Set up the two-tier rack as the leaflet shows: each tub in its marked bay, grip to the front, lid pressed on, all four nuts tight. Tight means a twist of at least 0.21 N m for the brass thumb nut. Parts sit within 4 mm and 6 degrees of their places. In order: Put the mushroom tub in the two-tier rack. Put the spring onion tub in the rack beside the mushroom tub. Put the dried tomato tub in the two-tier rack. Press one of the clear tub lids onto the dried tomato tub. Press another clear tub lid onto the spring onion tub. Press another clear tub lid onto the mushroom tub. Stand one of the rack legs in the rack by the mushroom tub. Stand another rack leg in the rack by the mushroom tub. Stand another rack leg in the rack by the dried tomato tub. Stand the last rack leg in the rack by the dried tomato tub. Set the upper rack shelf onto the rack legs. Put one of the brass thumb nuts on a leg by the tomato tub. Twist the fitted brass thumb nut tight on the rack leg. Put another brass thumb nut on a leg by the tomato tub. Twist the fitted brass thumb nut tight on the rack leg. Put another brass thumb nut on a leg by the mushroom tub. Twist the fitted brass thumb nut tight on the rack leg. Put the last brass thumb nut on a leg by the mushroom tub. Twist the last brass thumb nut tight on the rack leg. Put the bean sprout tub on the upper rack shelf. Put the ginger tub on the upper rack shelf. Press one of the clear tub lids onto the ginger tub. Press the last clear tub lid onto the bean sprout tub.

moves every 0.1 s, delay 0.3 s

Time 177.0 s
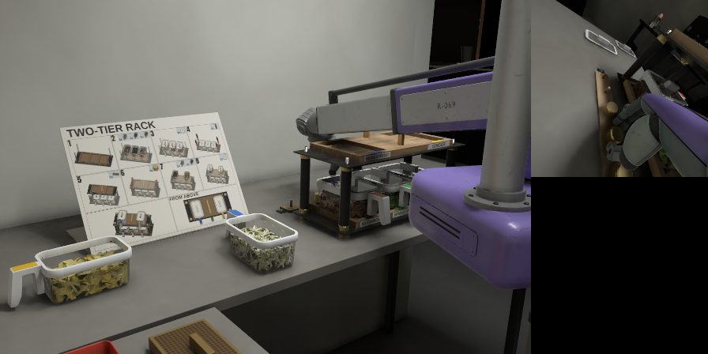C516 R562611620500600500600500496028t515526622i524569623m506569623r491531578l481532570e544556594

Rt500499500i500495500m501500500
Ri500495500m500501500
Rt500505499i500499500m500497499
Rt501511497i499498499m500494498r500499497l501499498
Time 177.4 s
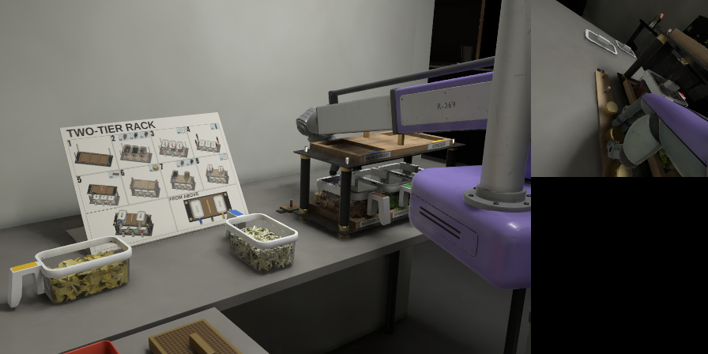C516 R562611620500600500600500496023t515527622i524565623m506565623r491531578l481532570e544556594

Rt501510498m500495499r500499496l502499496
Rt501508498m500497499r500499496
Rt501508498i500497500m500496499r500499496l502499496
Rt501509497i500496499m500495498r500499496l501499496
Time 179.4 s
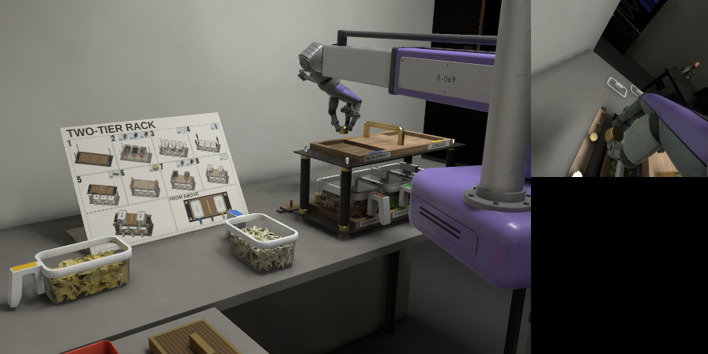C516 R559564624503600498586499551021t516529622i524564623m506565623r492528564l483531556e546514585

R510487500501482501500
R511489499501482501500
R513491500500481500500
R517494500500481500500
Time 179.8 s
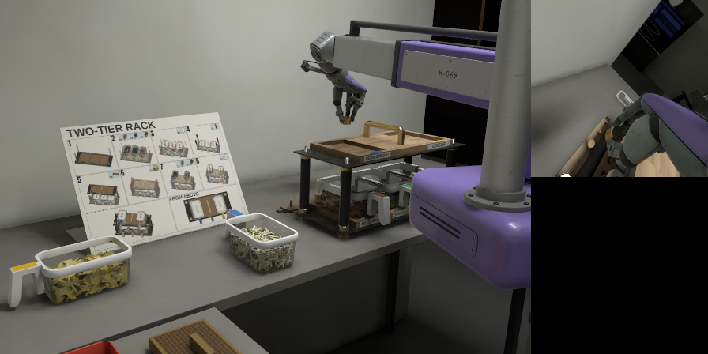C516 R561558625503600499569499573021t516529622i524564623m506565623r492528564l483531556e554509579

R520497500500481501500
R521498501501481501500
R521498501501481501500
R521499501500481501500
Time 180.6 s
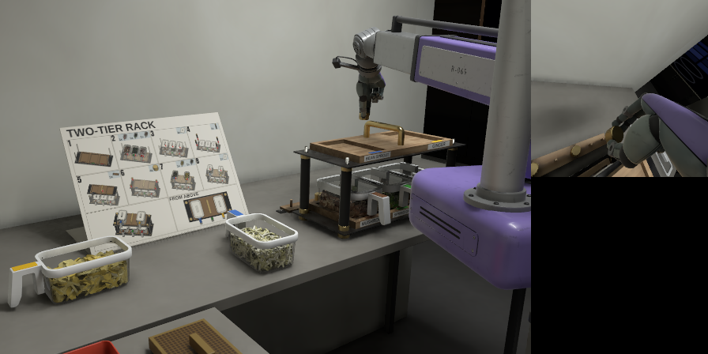C516 R576555626502600500520499598021t516529622i524564623m506565623r492528564l483531556e579508573

R522499501500481501500
R521499501500481501500
R521499501500481501500
R521499501500481500500
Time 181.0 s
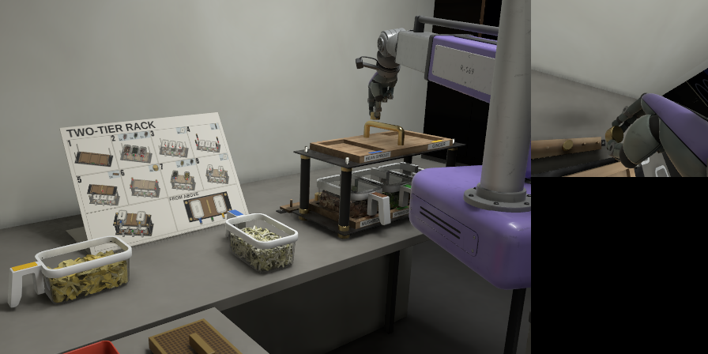C516 R584555626501600501493499600021t516529622i524564623m506565623r492528564l483531556e593508574

R521499501500481500500
R521499501500481501500
R521499501500481501500
R521499501499481500500
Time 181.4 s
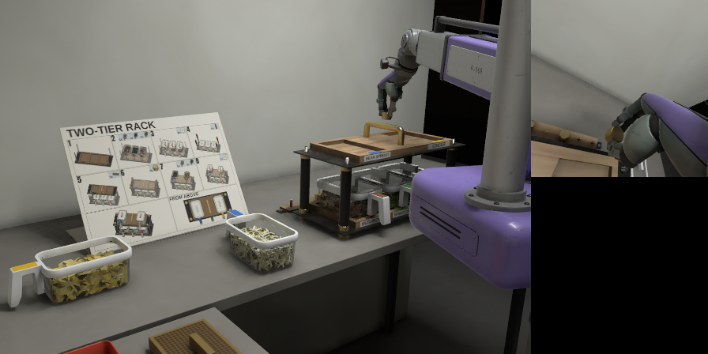C516 R593555627501600501466499594021t516529622i524564623m506565623r492528564l483531556e606508577

R520499501499481500500t500511497m500493497r500501498
R521498501500481500500
R521498500500482501500
R520499500499482501500
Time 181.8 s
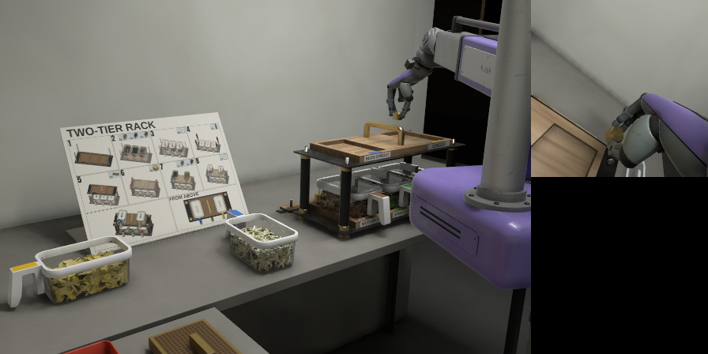C516 R601555628500600501441500581021t515529622i524564623m506565623r492528564l483531556e619508582

R516499501499486500500
hold
R502498499500498500500
hold
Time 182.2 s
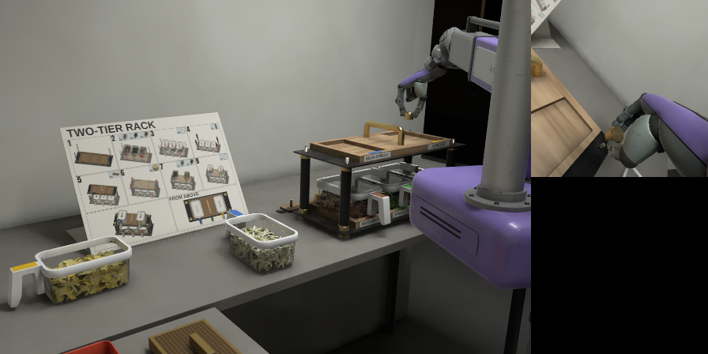C516 R609555628500600500423499564021t515528622i524564623m506564623r492529563l483531556e630507588

hold
R500499499
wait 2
R499499498
hold
R500499499
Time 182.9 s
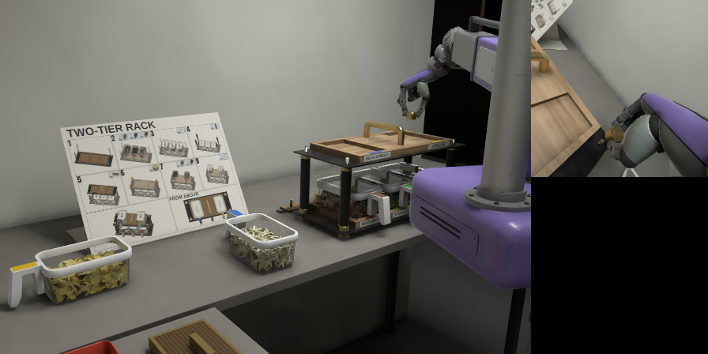C516 R609555628500600500422499563021t515528622i524564623m506564623r492529563l483531556e630507589

hold
hold
R501506499
R501514499501500499500
R501516499502500499500
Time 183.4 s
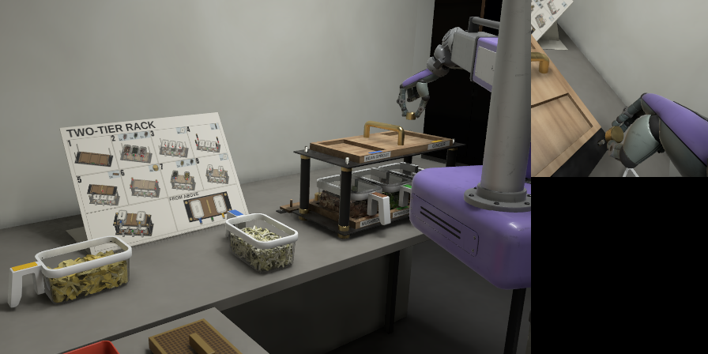C516 R609556628500600500422499563021t515528622i524564623m506564623r492529563l483531556e630507589

R501514499
R501510499
R500506499
R500505499
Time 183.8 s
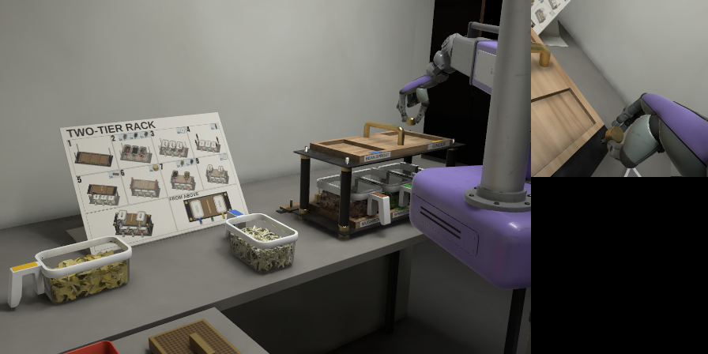C516 R609561628501600502422499563021t515528622i524564623m506564623r492529563l483531556e630513588

R500505499
R501506499
R501506499500501500500
R501503499500504500500
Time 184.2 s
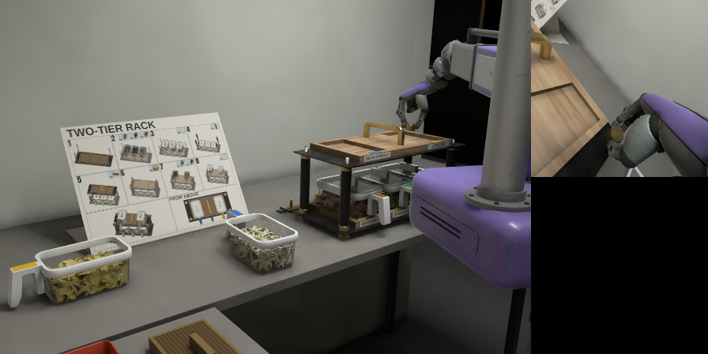C516 R609565628501600502422499563021t515528622i524564623m506564623r492529563l483531556e630516588

R500500499500510500500
R501500500500527500500t502512496i499495499
R501500500500544500500
R501500499501552499500
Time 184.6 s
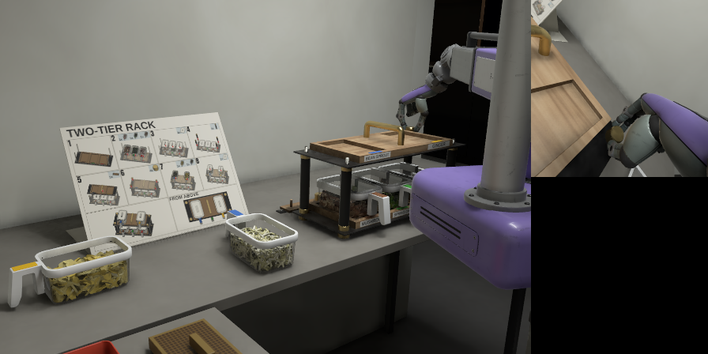C516 R609567628500600502425499566020t515528622i524564623m507564623r492529563l483531556e629517586

R500500500501549499500
R500499500502532499500
R500499500501514499500
hold
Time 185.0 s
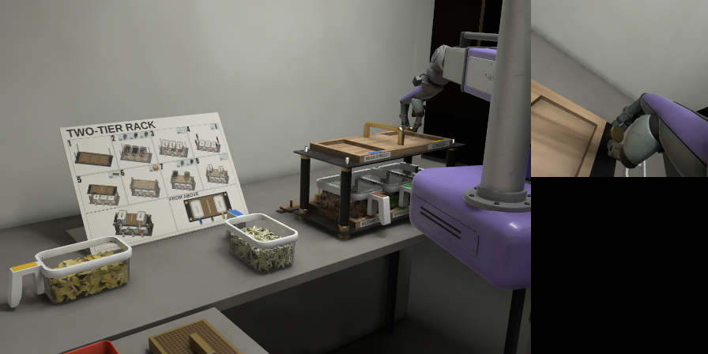C516 R609567628501600501475500597020t515529622i524564623m507564623r492529563l483531556e616517576

R501499500500500500500
hold
hold
R501499499500501500500t501506499i500498500m500497499r500500499
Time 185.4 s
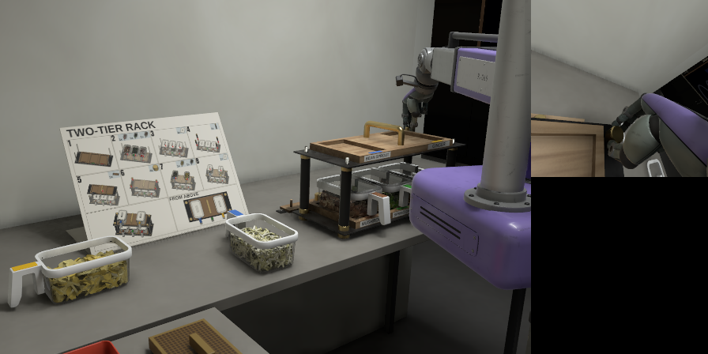C516 R609567628502600501495499600021t515528622i524564623m507564623r492529563l483531556e613517575

R500498499500502500500t500501500i500501500m500501500r500500499
R500494499500501500500t500499500r499500500
R498490502500499500500r499500500
R488489515499499501500t500499500i500501500m500501500r500500499
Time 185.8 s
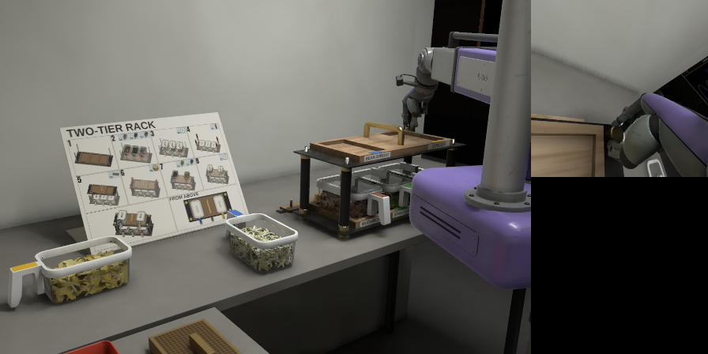C516 R609567628502600501496499600022t515527622i524564623m507565623r493529563l483531556e613517575

R479493528499499502500i500502500m500502500r500500501l500500501
R482502524t501498499i500506500m500506500
R495510510t500500498i500508500m500508500r500500503l500499505
R506509501t500497499i500507500r499501509l501499507
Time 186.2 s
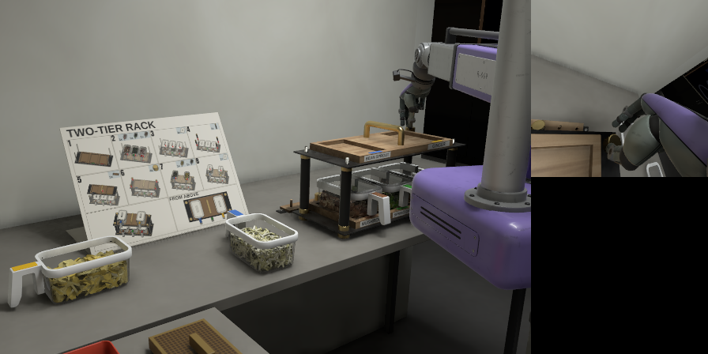C516 R604563634501600500495500600032t515519623i524565623m507566623r492529564l483531557e610514582

R513504499t500498500l500500506
R517500502i500502500r499501505l500502509
R520500503r500501503
R520501498t491499501r500501503l500501506
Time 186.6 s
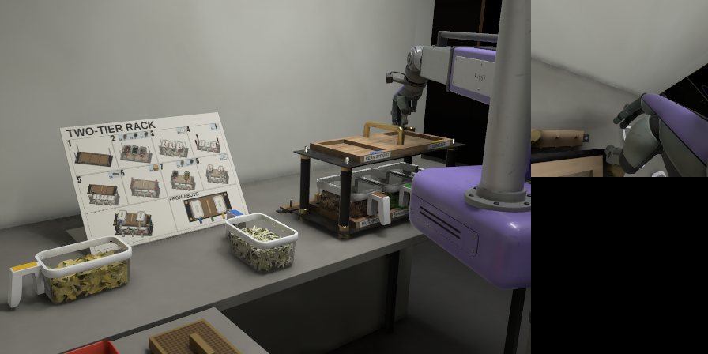C516 R604566637500600500495500600038t518521621i524573623m507574623r492529572l483530563e610517584

R518501490t489495502r500501503
R511501484t487488503r500501502
R502501482t484481504l500501502
R492502485t487474504
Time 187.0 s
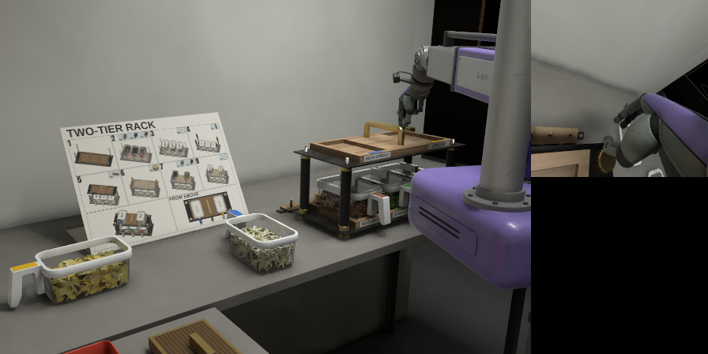C516 R610566637500600500495500600024t524535619i524574623m507574623r492531577l482532569e615516584

R484502491t493469505
R483502501t501472503
R487499509t508485502
R493491510t510496501
